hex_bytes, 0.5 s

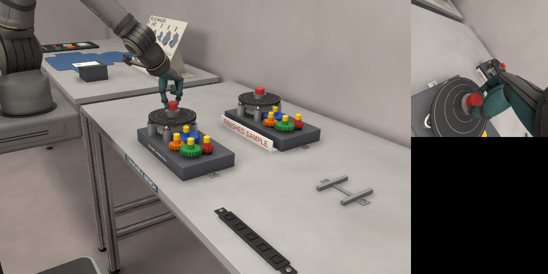R -93 325 1000, 0 100 0, 71 0 70, 15, tips 11 19 104, 13 55 105, 5 38 53. Base. Camera 457, 0 40 92, 100 0 0

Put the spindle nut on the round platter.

80080080080080580DBC17DC73481E7FA8C08238007FF821800800800
